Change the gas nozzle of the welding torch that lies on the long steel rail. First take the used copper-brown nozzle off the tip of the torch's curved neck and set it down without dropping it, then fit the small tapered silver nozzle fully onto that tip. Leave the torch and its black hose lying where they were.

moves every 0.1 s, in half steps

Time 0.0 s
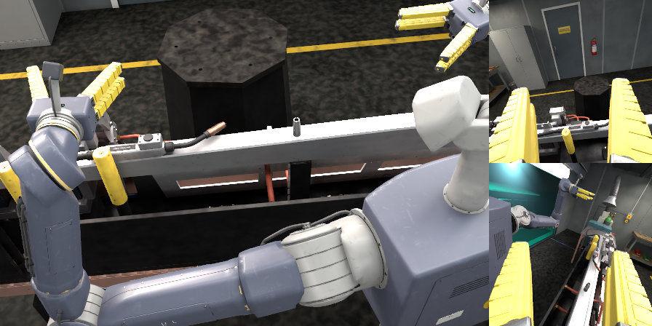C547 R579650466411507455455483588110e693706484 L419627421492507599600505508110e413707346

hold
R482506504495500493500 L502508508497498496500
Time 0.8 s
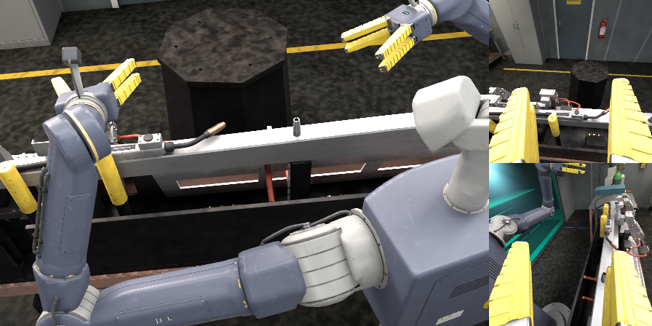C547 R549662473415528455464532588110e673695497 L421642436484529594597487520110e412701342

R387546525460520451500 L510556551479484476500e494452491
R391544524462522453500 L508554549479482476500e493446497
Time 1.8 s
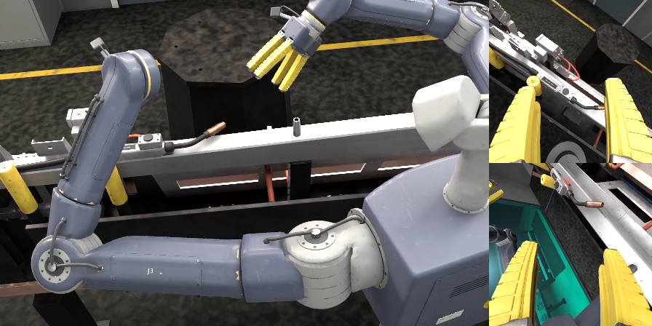C547 R499685484436568464555573541091e622669504 L425672460470571564568469566095e410687364

R429540514475546456500 L504552530480470482500e502464540
R433540513477548456493 L504552530480468484495e504464542
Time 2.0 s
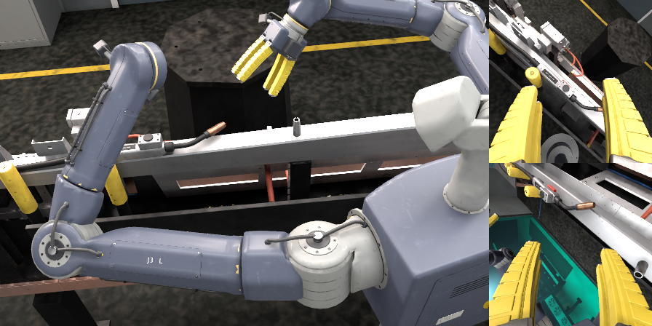C547 R491689485442575468571566524084e612665502 L425678463468578554558470576091e410683368

R438540515479548455500 L502550528481468485500e506464542
R443540511482550459493 L501550524479468486495e509464543
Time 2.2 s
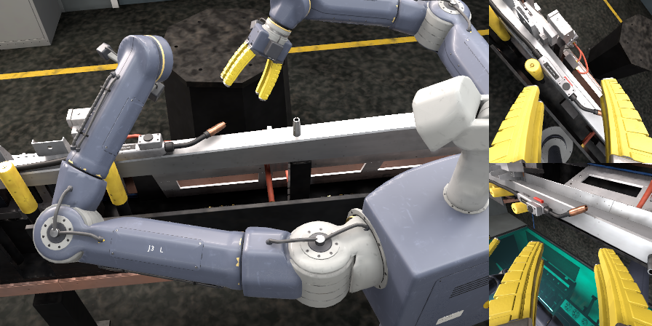C547 R485694487450581471584554506078e602661499 L425683466467583545547473584086e411679373

R447540511484552460500 L500548522479468488500e509464543
R453538509484554460493 L500548520482466489495e511464543
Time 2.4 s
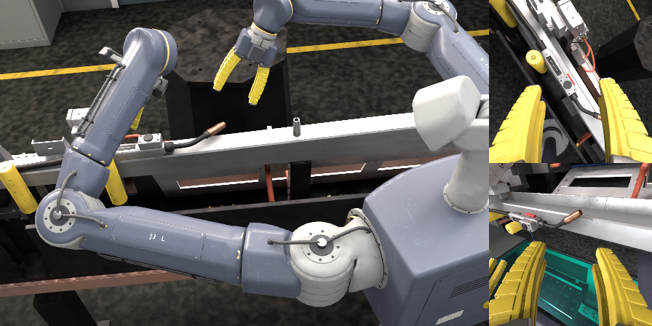C547 R480698488457586474590541486072e593658495 L425688469466588534535479591081e412675378

R457538509486556462500 L499546516482466489500e512464540
R462538506491556463493 L499546515480466492494e515464542
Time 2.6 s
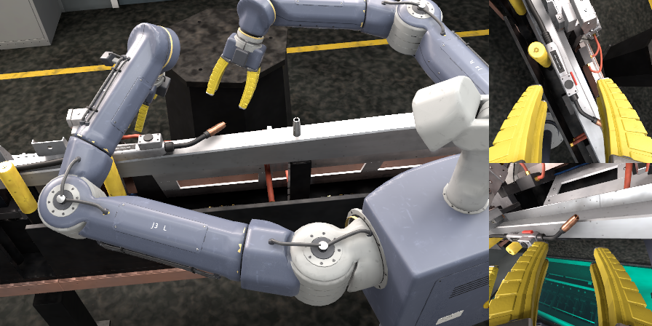C547 R475702489464591478590527466066e584656490 L425693470465591523522484596077e413671382

R469536506494558462500 L498544513480466494500e517464544
R473534505497558464493 L496544511481466496496e516466542
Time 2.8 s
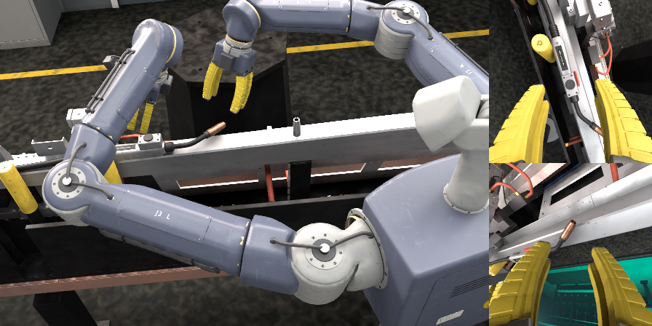C547 R472706489473595482583514447060e575655485 L425698472465593511509491599071e415667386

R476534503498558468500 L495544507481466496500e518468541
R480538502500552471500 L497544505483472497500e515476534
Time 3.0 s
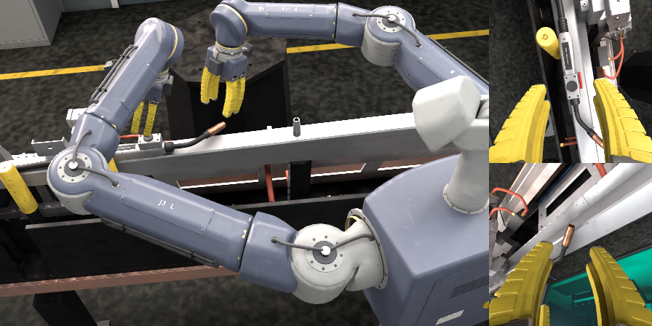C547 R470710490481597486571504430056e567655479 L424703472466594500496499600070e417664391

R484542501502534481500 L495542503492484500500e507490517
R489536498502516491500 L494532501e500500502
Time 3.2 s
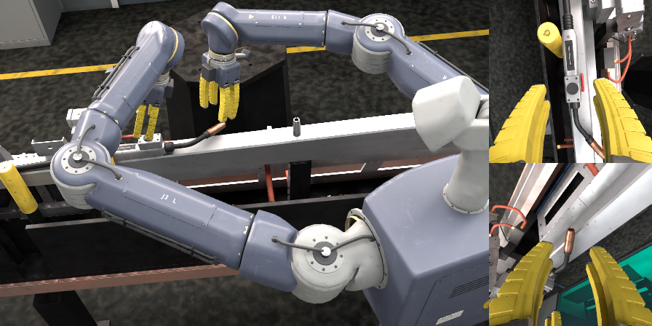C547 R468714489485598488564500423056e561656475 L423708472466594496491501600070e418663393

R496522501502506498500 L498516500
hold
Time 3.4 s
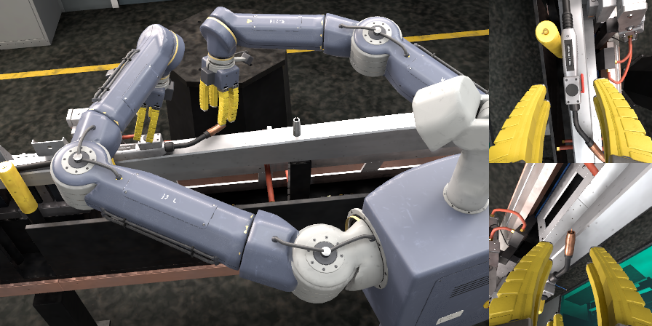C547 R468716490486598489563500422056e560658474 L423709473466594497492501600070e418663393

R500500500500500500500
R500498500
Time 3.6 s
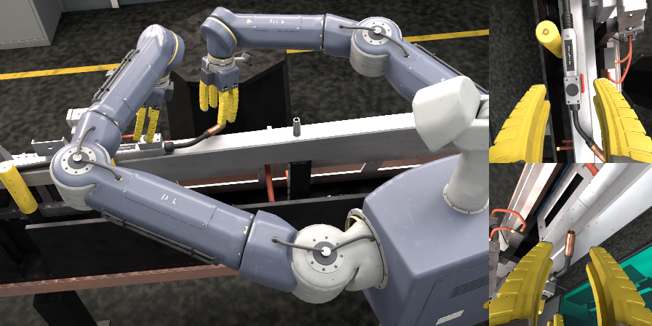C547 R468716490486598488563500422056e560658474 L423709472466594497492500600070e417663393

hold
R498506500500500500496 L500508500500500500495
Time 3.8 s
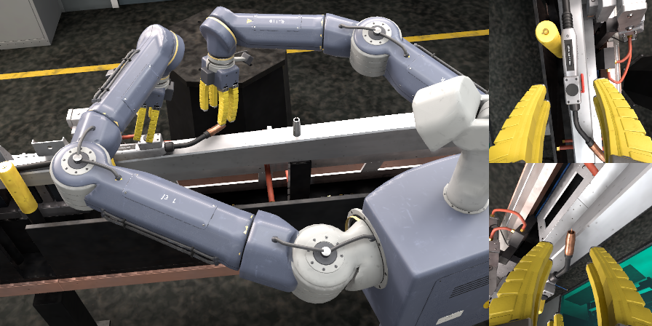C547 R468716490486598489563500422056e560658474 L423709472466594497492500600070e417663393

R496520499 L500526502e500504500
R495536497500500500492 L500542502500500500490e498508498
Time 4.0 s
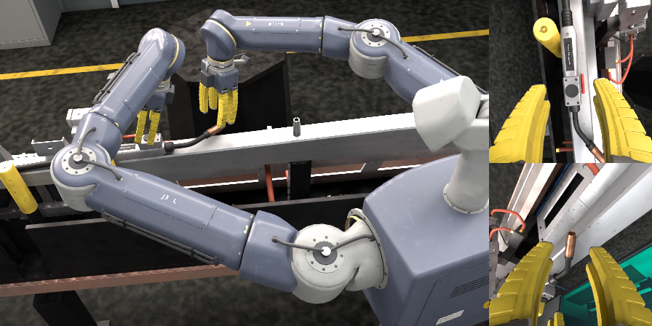C547 R467718490486598488563500422052e559659474 L423712473466594497492501600070e417664393

R495542495 L500548502
R495544497500500500497 L500546500500500500487
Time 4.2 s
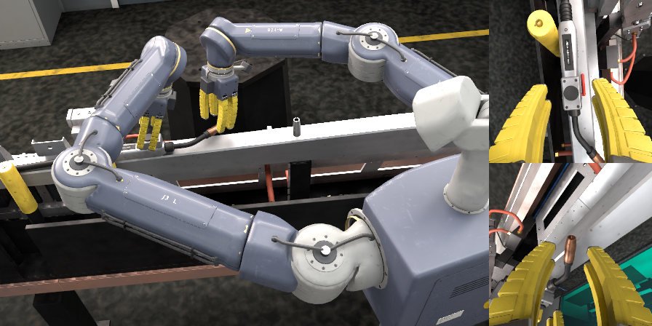C547 R467723489486598488563500422047e559662475 L423717473465594497492501600061e417665393

R493538497 L500540500
R495530497 L500532500
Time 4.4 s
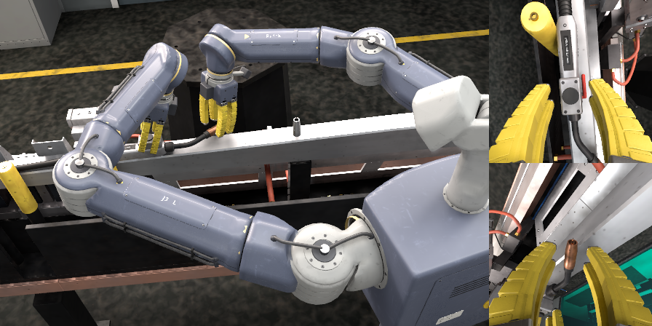C547 R466727489486598488563500422046e558664475 L423721473465594497492501600058e417668393

R497522496 L500522500
R498514498 L500514500
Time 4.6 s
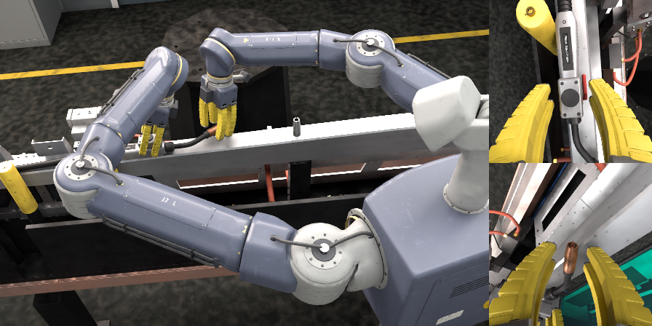C547 R466729488486598488563500422046e558666475 L423724473465594497492501600058e417669393

L500506500
R500502500500500500503 L500502500500502500503
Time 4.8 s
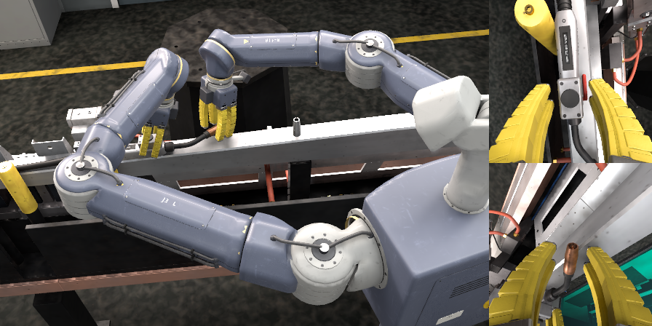C547 R466729488486598489563500422046e558666475 L423724473465594497492501600058e417670393

hold
R500500500500500500460 L500500500500500500460
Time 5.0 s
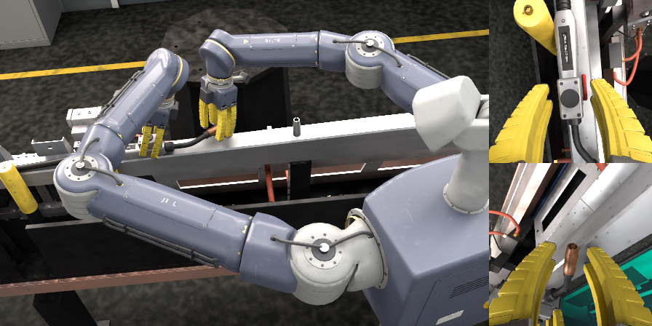C547 R466729488486598488563500422050e558666475 L423724473465594497493501600062e417670393

R500500500500500500460 L500500500500500500460
R500500500500500500460 L500500500500500500460
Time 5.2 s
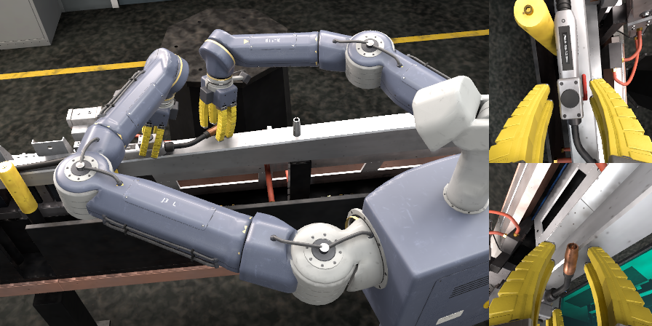C547 R466729488486598489563500422049e558666475 L423724473465594497493501600060e417670393

R500500500500500500460 L500500500500500500460
R500500500500500500461 L500500500500500500460
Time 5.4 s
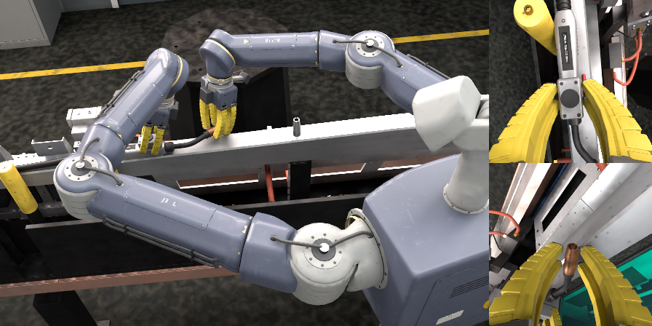C547 R466729488486598488563500422020e558666475 L423724473465594497493501600033e417670393

L500500500500500500463
hold
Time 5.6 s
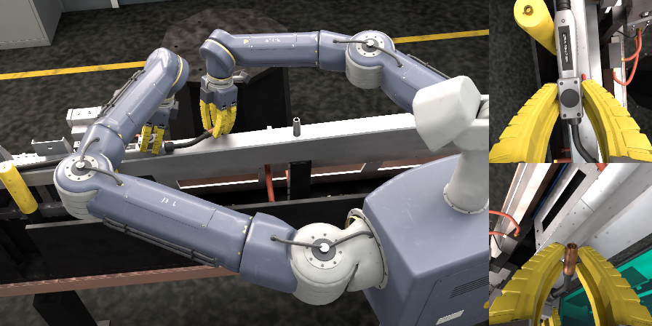C547 R466729489486598489562500422018e558666475 L423724473465594497493501600032e417670393

hold
hold
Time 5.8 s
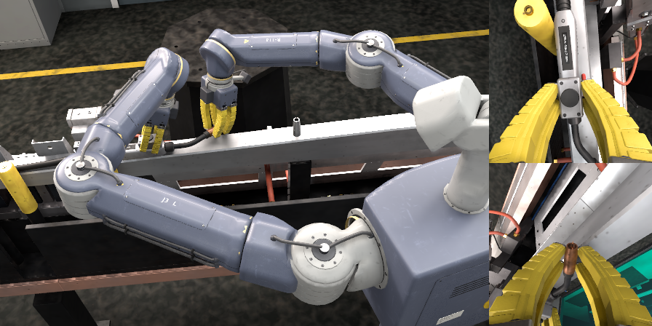C547 R466729489486598488562500422017e558666475 L424724473465594497493501600031e417670393

hold
R505502503
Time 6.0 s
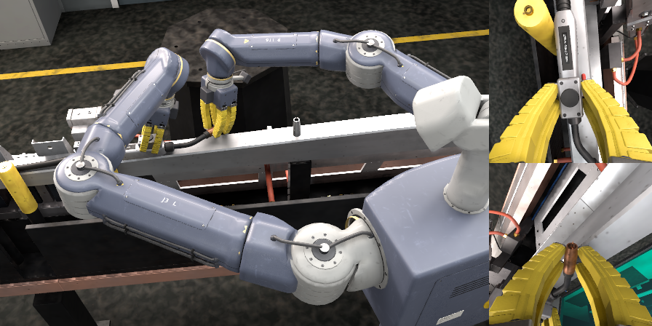C547 R466729489485598488562500422017e558666475 L424724473465594497493501600031e417670393

R512500508
R519500515
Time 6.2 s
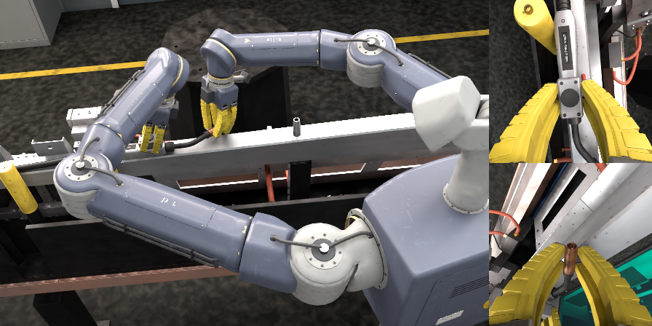C547 R466729489485598488563500422017e559666475 L424724473466594497493500600031e417670393

R524502520
R529502525 L493502497
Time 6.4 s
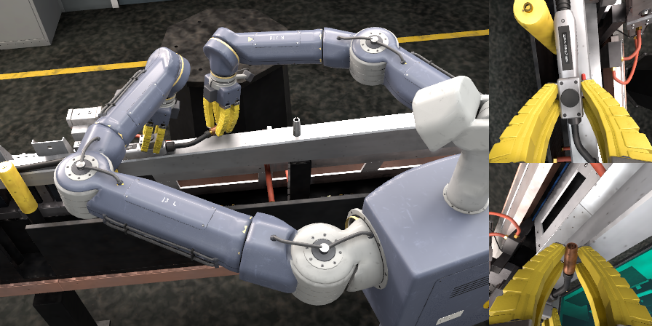C547 R468729490485598488563500422017e560666477 L424724473465594497492500600031e417670393

R532500528
R537500531
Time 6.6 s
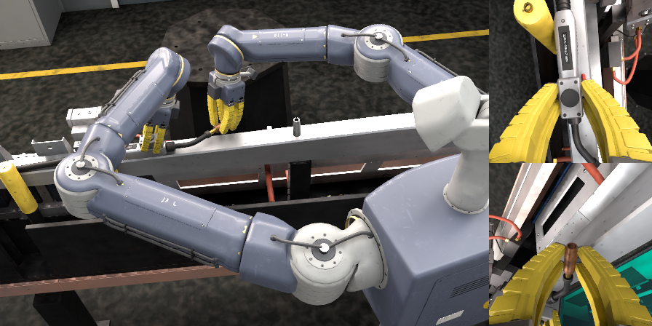C547 R472729493485598488562500422017e563665479 L424724473465594497492500600031e417670393

R539500531
R534500528
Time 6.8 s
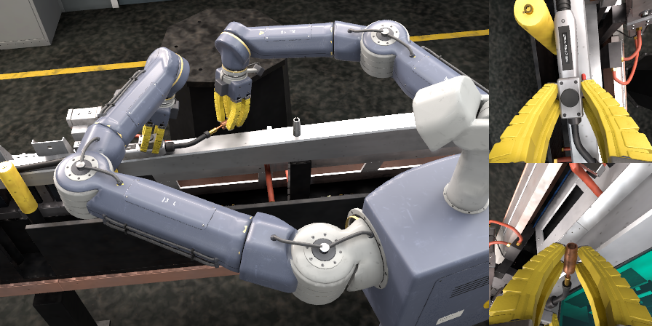C547 R476729496485598489563500422017e567665482 L424724473465594497493501600031e417670393

R532496526500498500500 L496502499
R524488520502484502500 L498502500
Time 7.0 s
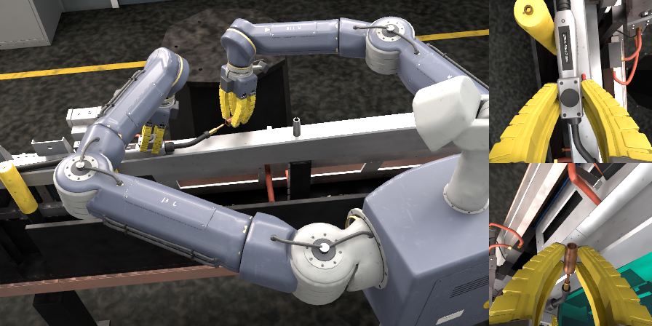C547 R478729498485598489563500422017e570664484 L424724473465594497493501600031e417670393

R514480509505466503500
R507478503509444506500
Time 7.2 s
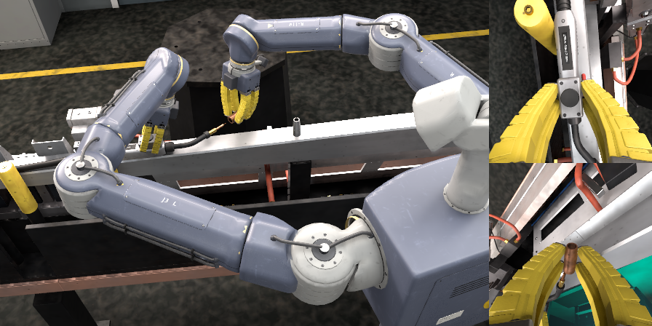C547 R480726499486598489575503434017e572663485 L424724473465594497493501600031e417670393

R506478501512426508500 L498502498
R508478498512418510500
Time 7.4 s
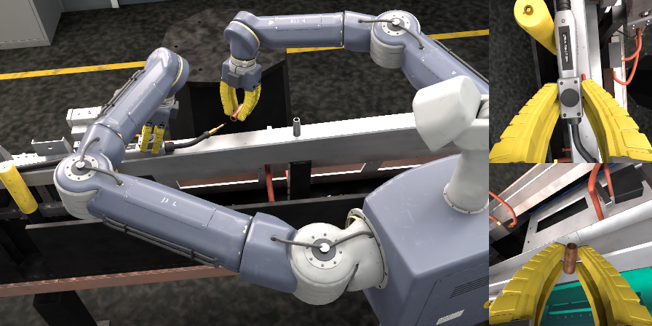C547 R481725499486598489587507452017e573661485 L424724473465594497493501600031e417670393

R507478496510416510500
R509478496512416510500
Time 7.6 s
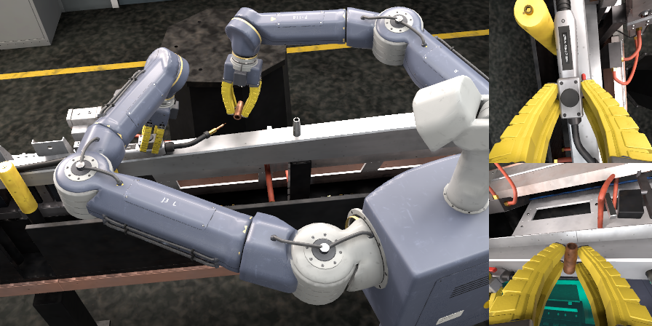C547 R482722499485598488599514489017e574659486 L424724473465594497493501600031e417670393

R509480494512416510500
R509480492512416508500
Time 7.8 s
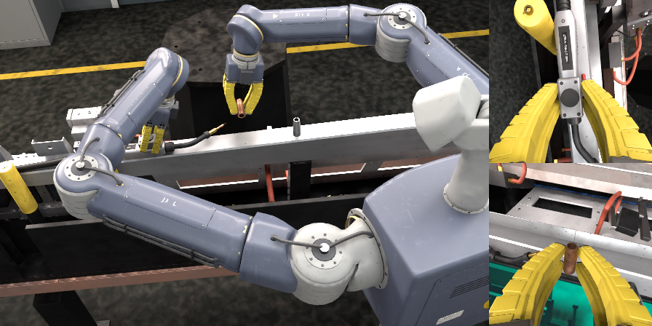C547 R483720498485598489596517521017e575658486 L424724473465594497493501600031e417670393

R509480492512416508500
R510480490512416510500
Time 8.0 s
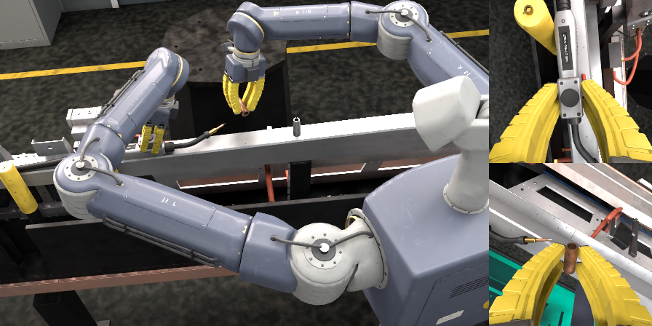C547 R484717497486598489585518550017e576656486 L424724473465594497493501600031e417670393

R510482488510416510500
R509484486508416511500
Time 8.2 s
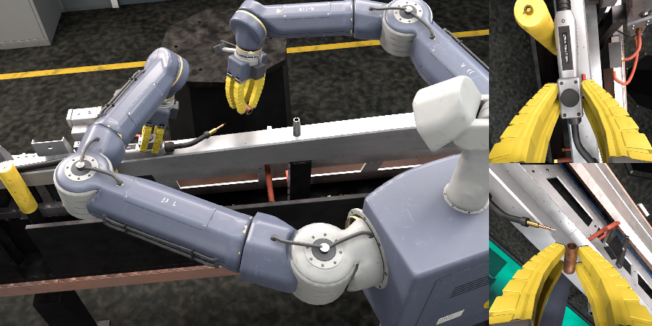C547 R485716496486598488564518574017e578654487 L424724473465594497493501600031e416670393

R509486484507416513500
R509486484502418518500
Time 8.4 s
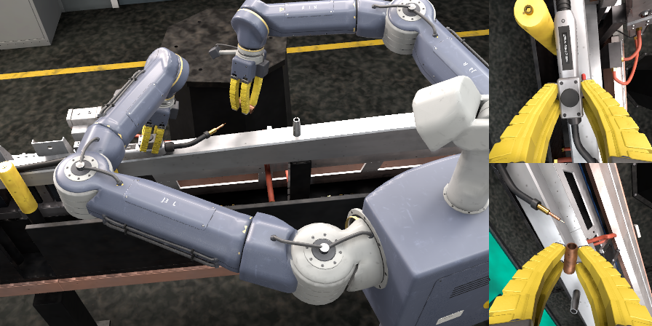C547 R486714494484598486537519591017e579653487 L424724473465594497493501600031e417670393

R509486482494418522500
R509488482489420525500
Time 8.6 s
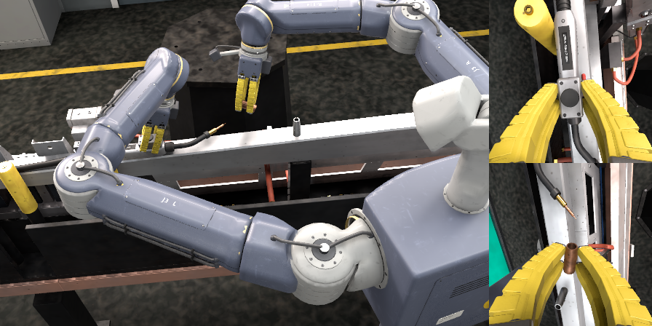C547 R487712492482596478507524597017e582654489 L424724473465594497493501600031e416670393

R508490480487420529500
R508492480487424535500
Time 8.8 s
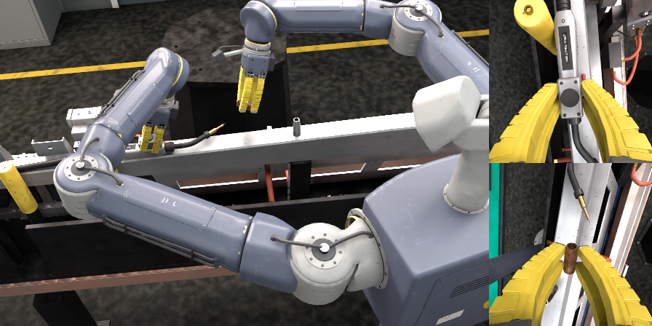C547 R488711490479592468476527593017e584657491 L424724473465594497493501600031e417670393

R508494480483426538500
R510496480480430545500
